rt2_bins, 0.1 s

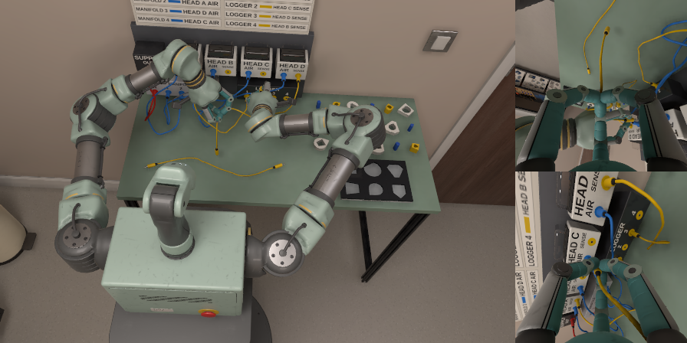R 631 -176 1066, 91 -3 -40, -39 24 -89, 4, tips 0 -11 146, 4 2 145, -12 8 146. L 511 -50 1088, 0 -42 -91, 62 71 -33, 0, tips 0 7 134, 7 -5 134, -7 -5 134. Base. Camera -284 -134 2035, 53 -3 -85, 2 -100 5

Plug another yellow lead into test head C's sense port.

0 137 128 125 122 122 132 255 128 128 128 129 129 128 128 128 128 128 127 128 129 131 133 255 128 128 128 128 128 128 128 128 128 128 128 128
